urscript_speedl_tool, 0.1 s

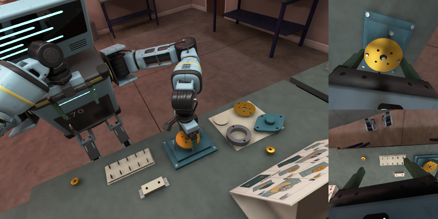R -371 378 484, 0 100 0, 84 0 54, 110. L 1 603 474, 0 100 0, -38 0 93, 99. Base. Camera 676, -11 67 74, 99 16 0

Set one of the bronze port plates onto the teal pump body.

speedl(in_tool([0.000, 0.000, 0.000, 0.00, 0.00, 0.00]), a=5) # right
rq_move(0) # right
speedl(in_tool([0.005, -0.003, 0.023, 0.00, 0.00, 0.00]), a=5) # left
rq_move(50) # left
set_base([0.000, 0.000, 0.00])
